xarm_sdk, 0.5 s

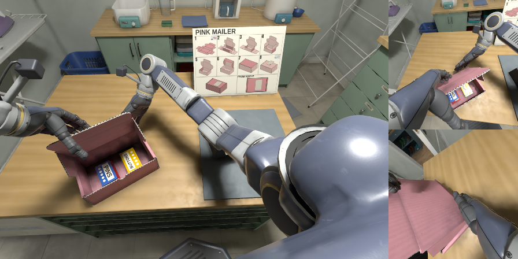R 520 -61 968, -80 36 -48, 60 55 -58, 28, tips 55 104 75, 27 144 97, 5 150 106, -18 145 97, -40 123 85. L 456 52 1103, -33 -37 -87, -94 8 32, 96, tips 15 18 119, 21 -111 121, 4 -111 122, -12 -112 119, -28 -109 99. Base. Head -32 52. Camera 99 -40 1471, 52 -33 -79, -53 -85 0
right.set_servo_cartesian([520.4, -60.7, 968.4, -129.4, -40.9, 93.8])
right.set_gripper_position(248)
right.move_thumb(55.4, 103.9, 74.6)
right.move_index(26.6, 143.6, 96.7)
right.move_middle(4.6, 150.3, 106.0)
right.move_ring(-18.0, 144.9, 97.0)
right.move_little(-39.8, 122.9, 85.2)
left.set_servo_cartesian([455.8, 51.9, 1103.2, 159.8, -21.8, -87.0])
left.set_gripper_position(850)
left.move_thumb(15.0, 18.3, 119.5)
left.move_index(20.6, -110.9, 121.0)
left.move_middle(4.4, -111.1, 122.3)
left.move_ring(-12.2, -112.0, 118.9)
left.move_little(-28.2, -109.3, 98.9)
base.move(0.0, 0.0, 0.0)
head.move(-32.1, 51.9)

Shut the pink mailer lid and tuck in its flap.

right.set_servo_cartesian([506.0, -51.6, 955.4, -129.3, -40.8, 93.9])
right.set_gripper_position(254)
right.move_thumb(55.3, 103.6, 74.3)
right.move_index(25.9, 142.9, 97.4)
right.move_middle(4.6, 152.4, 103.9)
right.move_ring(-17.8, 144.3, 97.3)
right.move_little(-39.8, 122.8, 85.5)
left.set_servo_cartesian([457.1, 28.0, 1101.4, 159.4, -18.2, -88.8])
left.move_thumb(15.1, 14.4, 121.3)
left.move_index(20.8, -109.8, 121.9)
left.move_middle(4.4, -108.0, 123.0)
left.move_ring(-12.2, -110.8, 119.8)
left.move_little(-28.1, -108.6, 99.5)
head.move(-32.0, 51.9)
